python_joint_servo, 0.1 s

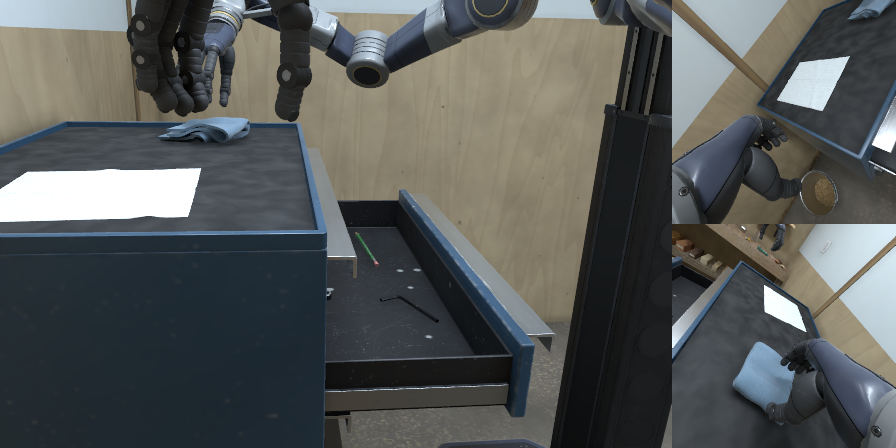R joints 42 71 -51 61 93 -88 -58, 587 -221 270, 5 16 -99, 33 93 17, 60, tips 15 9 124, 21 84 125, 4 84 125, -12 85 121, -27 87 109. L joints 72 79 -54 79 87 -89 -26, 500 418 334, 0 0 -100, -88 48 0, 60, tips 15 -9 124, 21 -84 125, 4 -84 125, -13 -85 122, -27 -87 109. Torso joints 585. Camera 471 818 373, -10 -95 -31, -100 9 2
right.servo_j([0.725, 1.231, -0.884, 1.073, 1.626, -1.540, -1.007])
right.gripper.move(0.060)
right.move_thumb(0.015, 0.009, 0.124)
right.move_index(0.021, 0.084, 0.125)
right.move_middle(0.004, 0.084, 0.125)
right.move_ring(-0.012, 0.085, 0.121)
right.move_little(-0.027, 0.087, 0.109)
left.servo_j([1.260, 1.374, -0.938, 1.387, 1.527, -1.561, -0.453])
left.gripper.move(0.060)
left.move_thumb(0.015, -0.009, 0.124)
left.move_index(0.021, -0.084, 0.125)
left.move_middle(0.004, -0.084, 0.125)
left.move_ring(-0.013, -0.085, 0.122)
left.move_little(-0.027, -0.087, 0.109)
torso.move(0.585)

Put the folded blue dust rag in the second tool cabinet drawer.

right.servo_j([0.688, 1.278, -0.920, 1.068, 1.578, -1.556, -0.955])
left.servo_j([1.260, 1.374, -0.938, 1.388, 1.527, -1.561, -0.453])
left.move_ring(-0.013, -0.084, 0.122)
left.move_little(-0.028, -0.087, 0.109)
